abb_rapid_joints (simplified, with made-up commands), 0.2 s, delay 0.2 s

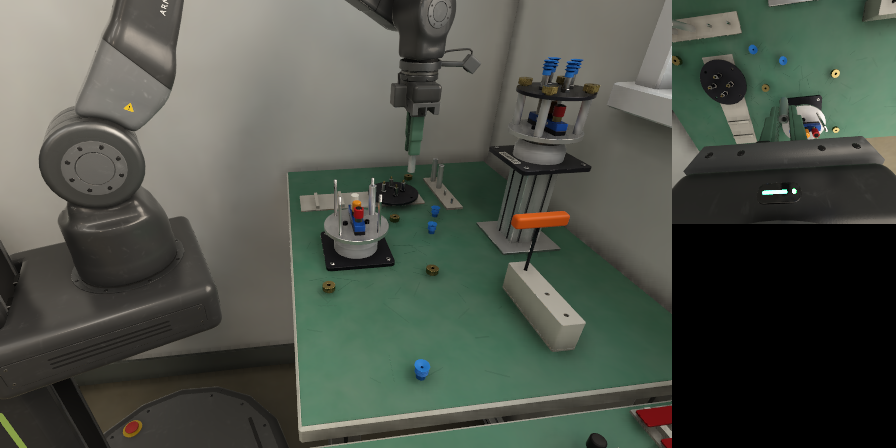R joints -1 36 81 0 62 23, 573 -58 1013, 0 0 -100, -37 -93 0, 13. Torso joints 490. Base. Camera 119 -612 1259, 40 76 -51, 88 -47 -1
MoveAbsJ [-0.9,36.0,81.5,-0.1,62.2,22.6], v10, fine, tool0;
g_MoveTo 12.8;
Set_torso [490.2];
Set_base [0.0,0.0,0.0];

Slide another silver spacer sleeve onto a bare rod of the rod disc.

MoveAbsJ [4.3,26.5,94.6,-0.3,59.1,17.5], v300, fine, tool0;
g_MoveTo 0.0;
